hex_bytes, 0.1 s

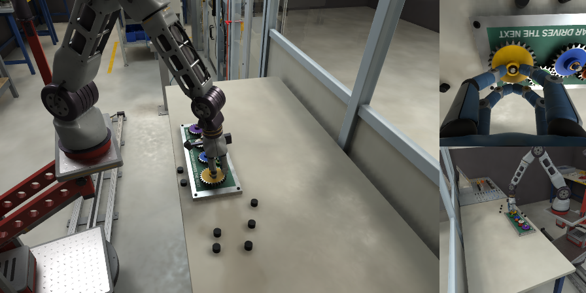R -7 641 720, 10 99 2, -20 0 98, 17, tips 18 -16 146, 18 17 146, -18 4 142, -18 -5 142. Base. Camera 1548, 0 60 80, 100 0 0

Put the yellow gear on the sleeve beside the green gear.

8027FF81F800800800FB2800800800800800800800800800800800800800800800
